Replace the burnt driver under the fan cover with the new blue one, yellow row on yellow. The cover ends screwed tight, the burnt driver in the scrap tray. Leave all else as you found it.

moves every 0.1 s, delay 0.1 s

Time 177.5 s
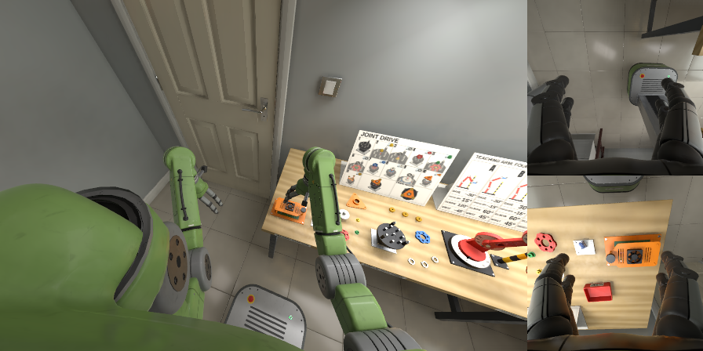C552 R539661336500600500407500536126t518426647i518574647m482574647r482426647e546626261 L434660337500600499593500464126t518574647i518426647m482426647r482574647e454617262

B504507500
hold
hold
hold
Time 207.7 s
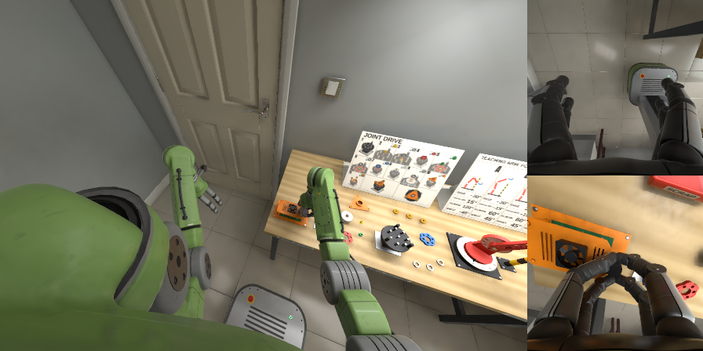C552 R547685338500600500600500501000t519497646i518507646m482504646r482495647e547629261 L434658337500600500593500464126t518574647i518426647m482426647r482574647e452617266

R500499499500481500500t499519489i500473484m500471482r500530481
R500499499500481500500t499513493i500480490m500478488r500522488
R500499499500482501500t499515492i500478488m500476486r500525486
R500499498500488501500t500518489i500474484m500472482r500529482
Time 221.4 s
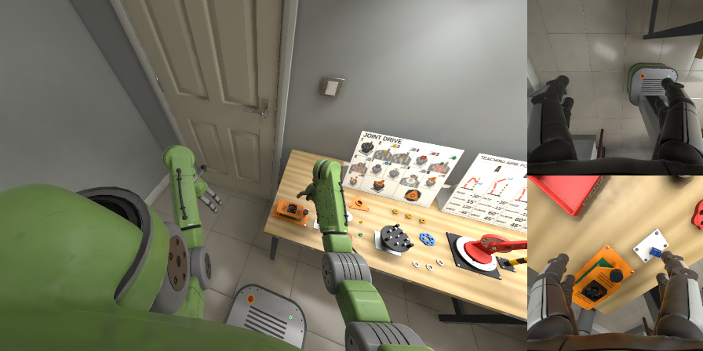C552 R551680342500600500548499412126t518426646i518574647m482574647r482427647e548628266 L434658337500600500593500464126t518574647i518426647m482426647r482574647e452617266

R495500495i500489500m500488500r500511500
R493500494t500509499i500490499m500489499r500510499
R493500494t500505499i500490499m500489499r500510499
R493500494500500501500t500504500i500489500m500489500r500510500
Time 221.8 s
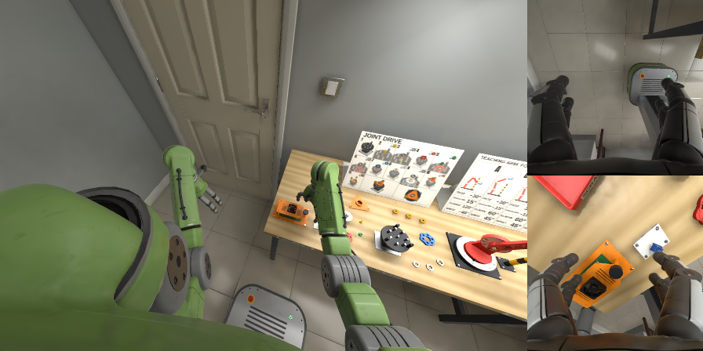C552 R549680340500600500548500412104t518441646i518561647m482560647r482439647e548628264 L434658337500600500593500464126t518574647i518426647m482426647r482574647e452617266

R493500495t500504500i500488500m500487500r500512500
R494500495t500505500i500488500m500487500r500512500
R495500495t500507500i500488500m500488500r500511500
R497500496t500508500i500488500m500488500r500512500
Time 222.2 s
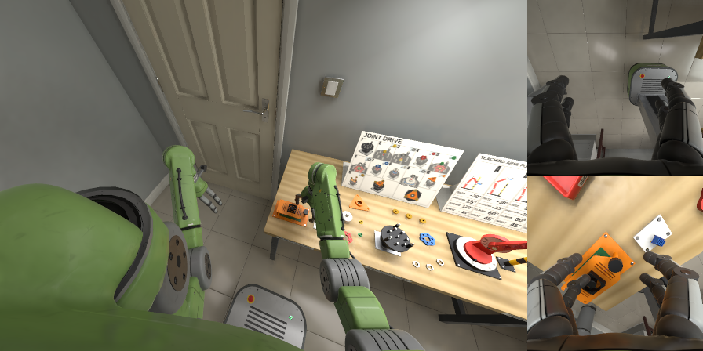C552 R546681338500600500548500412084t518447646i518547647m482545646r482453647e547629263 L434658337500600500593500464126t518574647i518426647m482426647r482574647e452617266

Rt500509500i500488500m500488500r500512500
Rt500509500i500488500m500488500r500512500
Rt500509500i500489500m500494500r500512500
Rt500510500i500495500m500495500r500505500
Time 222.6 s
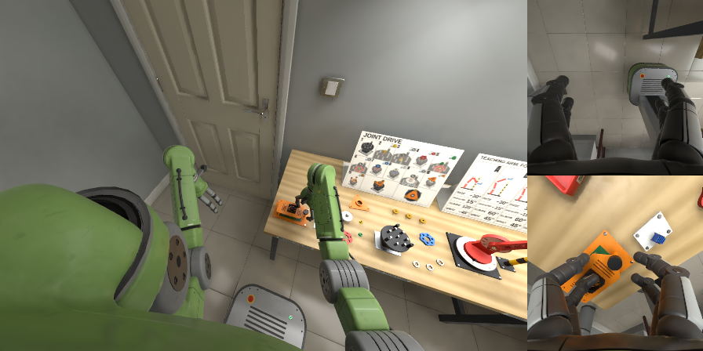C552 R546681338500600500548500412058t518458646i518532647m482531647r482467647e546630262 L434658338500600500593500464126t518574647i518426647m482426647r482574647e452617266

Rt500512500i500496500m500496500r500505500
Rt500505500m500499500r500502500
Rt500506499i500487497m500488497r500513497
Rt500515496i500474491m500474491r500526491
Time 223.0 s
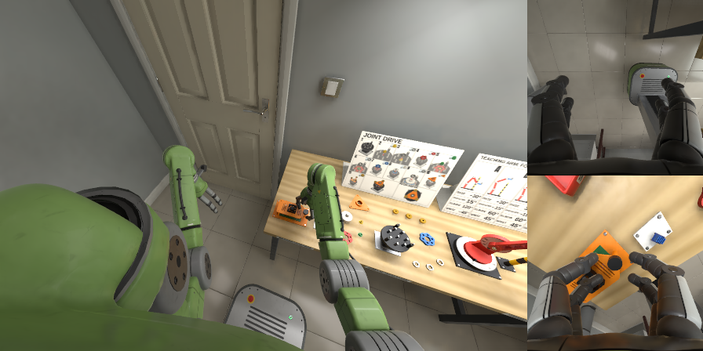C552 R546681338500600500548500412042t518469646i518527647m482528646r482473647e546630262 L434658337500600500593500464126t518574647i518426647m482426647r482574647e452617266

R501501499t500504500i500501500m500501500r500498500
R501504499i500510503r500490503
R500506499
R500506499m500506502
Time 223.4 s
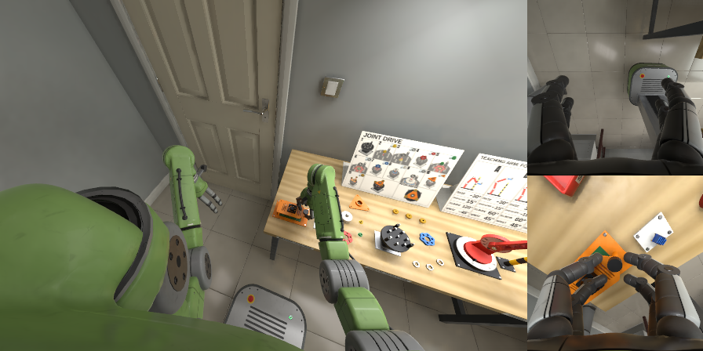C552 R546682338500600500548500412032t518474646i518523646m482523645r482477646e546630262 L434658338500600500593500464126t518574647i518426647m482426647r482574647e452617266

R500506499
R501506499
R501505499
hold
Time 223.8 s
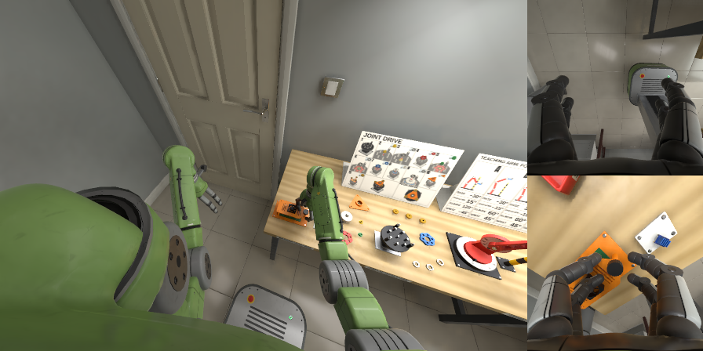C552 R546685338500600499548500412036t518474646i518526647m482527647r482474647e546631262 L434658337500600500593500464126t518574647i518426647m482426647r482574647e452617266

hold
Ri500499500m500499500r500501500
Rt500504500i500495500m500495500r500505500
R500498499m500495500
Rt500504500i500495500m500495500r500505500
Rt500504500i500495500m500495500r500505500
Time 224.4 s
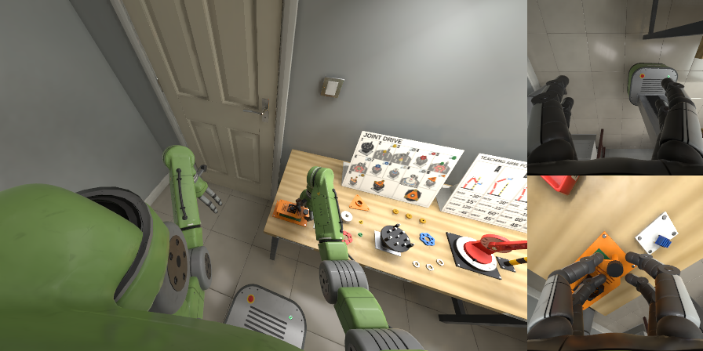C552 R546685338500600500548500412029t518477646i518522647m482523647r482478647e546631262 L434658337500600500593500464126t518574647i518426647m482426647r482574647e452617266

Rt500504500i500495500m500495500r500505500
Rt500504500i500495500m500495500r500505500
Rt500504500i500495500m500495500r500505500
Rt500504501i500495500m500495500r500505500
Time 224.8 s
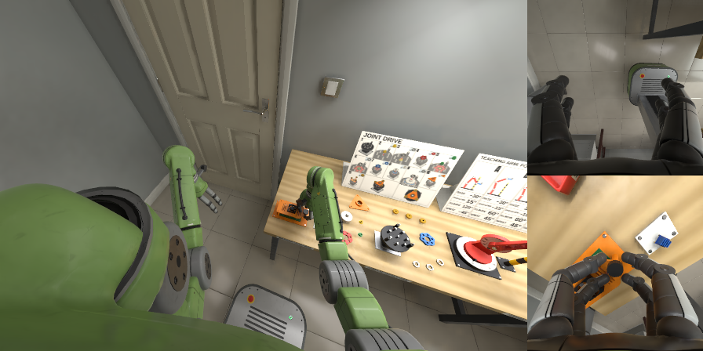C552 R546685338500600500548500412018t518482646i518516647m482517647r482484647e546631262 L434658337500600500593500464126t518574647i518426647m482426647r482574647e452617266

Rt500504501i500495500m500495500r500506500
Rt500505500i500495500m500494500r500506500
Rt500506500i500495500m500494500r500506500
Rt500506500i500495500m500494500r500506500
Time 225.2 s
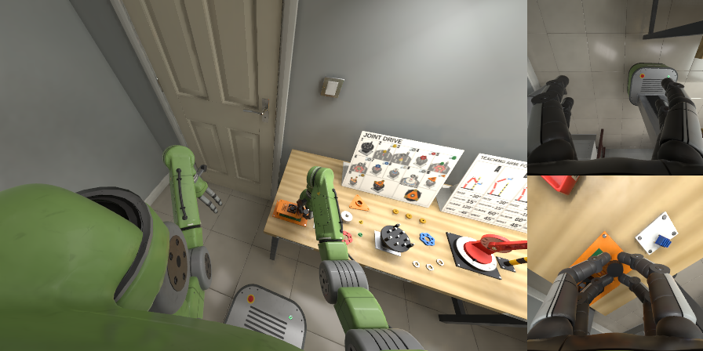C552 R546685338500600500548500412007t518488647i518510647m482511647r482490647e546631262 L434658337500600500593500464126t518574647i518426647m482426647r482574647e452617266

Rt500505500i500495500m500494500
Ri500498499m500498499r500502499
R501499499500499500500t500510496i500486494m500485493r500515493
R500500499500493500500t500519490i500473485m500473484r500528484
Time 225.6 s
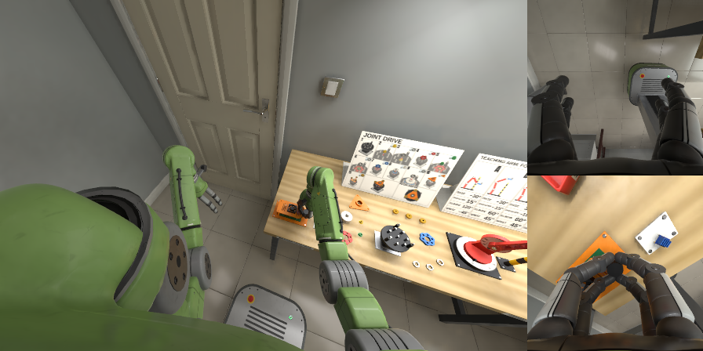C552 R546685338500600500548500413000t518493647i518507647m482507647r482493647e546631262 L434658338500600500593500464126t518574647i518426647m482426647r482574647e452617266

R500499499501486500500t500523486i500468479m500467478r500534478
R501499498501483500500i500469480m500468479
R501499498500482500500t500521487r500532479
R501499499500483500500
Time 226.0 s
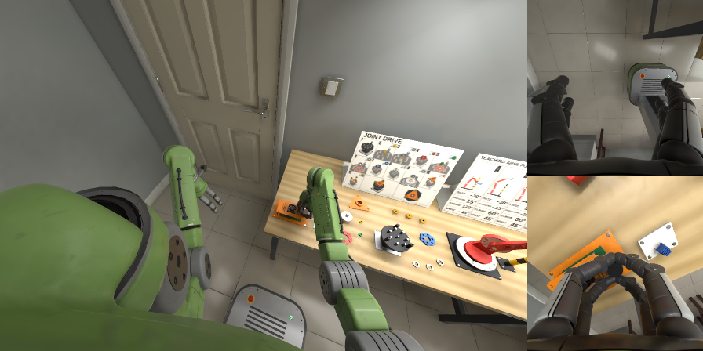C552 R546685338500600500565500424000t519495646i518505646m482505646r482495646e546631261 L434658337500600500593500464126t518574647i518426647m482426647r482574647e452617266

R501499499500483500500
R501499499500483500500
R500499499500482500500
R500499499501482500500
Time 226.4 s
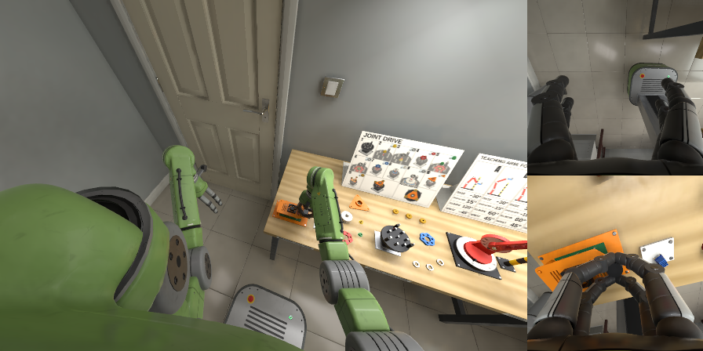C552 R546685338500600499582500443000t519495646i518505646m482505646r482495646e546630261 L434658337500600500593500464126t518574647i518426647m482426647r482574647e452617266

R501499499501483500500
R501499498500483500500
R501499498500483500500
R500499499500483500500
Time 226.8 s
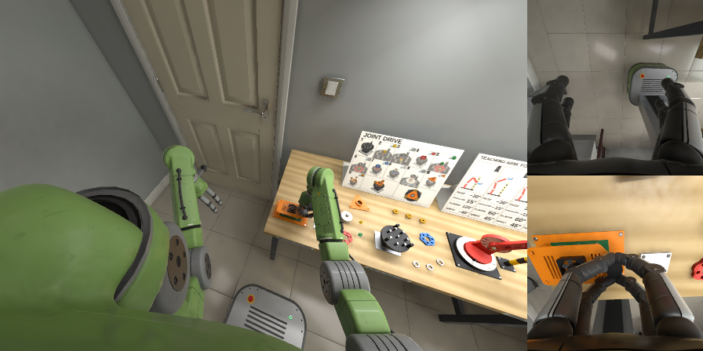C552 R546685338500600500594500467000t519495646i518505646m482505646r482495646e546629261 L434658337500600500593500464126t518574647i518426647m482426647r482574647e452617266

R500499498500483500500
R500499498500483500500
R500499498500483500500
R499499498500482501500t500523485i500466476m500465476r500536475
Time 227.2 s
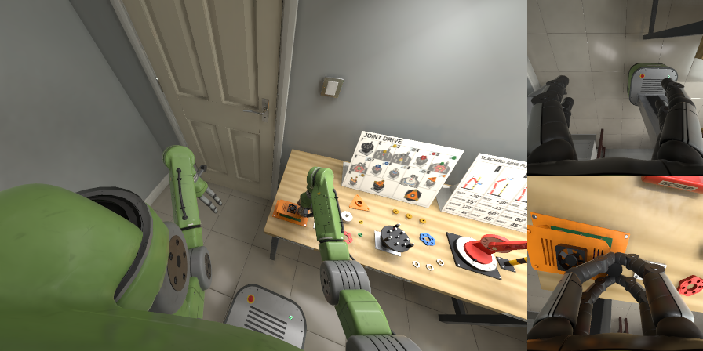C552 R546685338500600500600500492000t519495646i518505646m482505646r482495646e546629261 L434658337500600500593500464126t518574647i518426647m482426647r482574647e452617266

R499499499500484501500t500526483i500462472m500462472r500539471
R500499499500490500500t499528481i500459468m500459468r500542467
R500499498
Rt500523485i500465475m500465475r500536474
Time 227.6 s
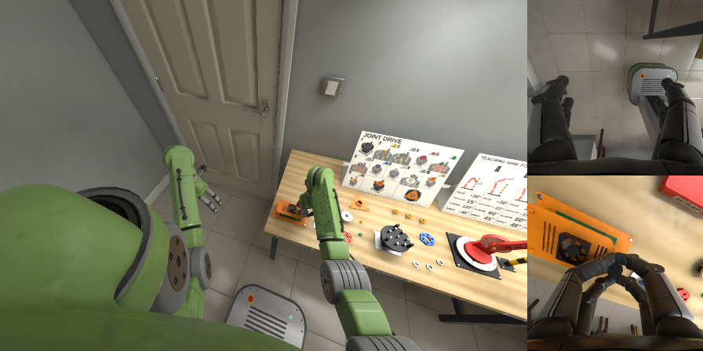C552 R546685338500600500599500511000t519496646i518505646m482505646r482496646e546628261 L434658337500600500593500464126t518574647i518426647m482426647r482574647e452617266

Rt500523486i500466476m500465476r500535475
Rt500527482i500461470m500460470r500540469
R500498499t499528481i500460468m500459468r500541467
hold
R500497499
R499497498
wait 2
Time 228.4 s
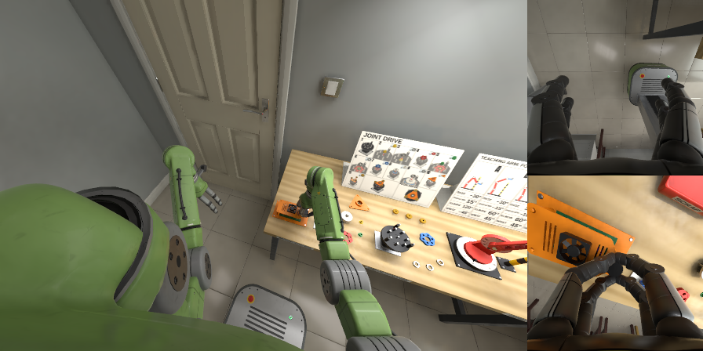C552 R546685338500600500599500511000t518496645i518505646m482505646r482496646e546628261 L434658337500600500593500464126t518574647i518426647m482426647r482574647e452617266

Ri500460469m500460468r500541468
Rt500517488i500472480m500471480r500529479
R500499498t500496497i500498495m500498495r500501495
Rt500480501i500519500m500519500r500480500
Rt500480502i500522502m500521501r500479501
Ri500522503
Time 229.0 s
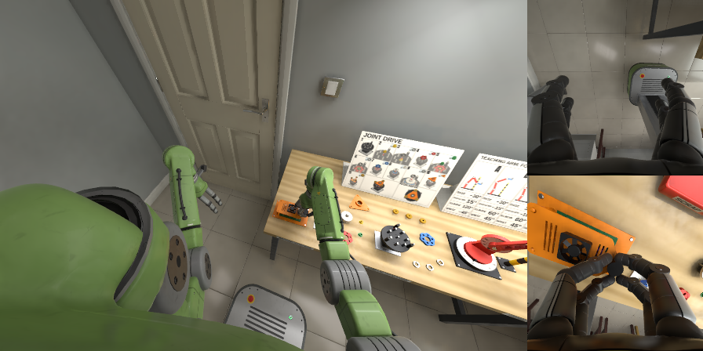C552 R546685338500600500599500511012t519484645i518512644m482513645r482487645e546628261 L434658337500600500593500464126t518574647i518426647m482426647r482574647e452617266

Ri500510501r500491501
hold
hold
R501500500i500499500
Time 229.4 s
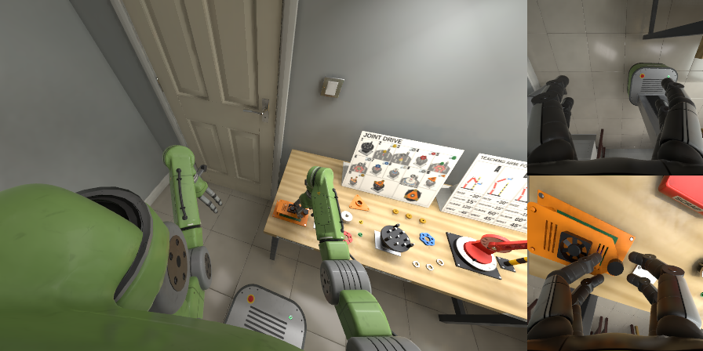C552 R546685338500600500599500511037t519474647i518527646m482526646r482474646e546628261 L434658338500600500593500464126t518574647i518426647m482426647r482574647e452617266

R501500500501503500500
R500499499500522500500
R500499499500541500500
R500499500500551500500
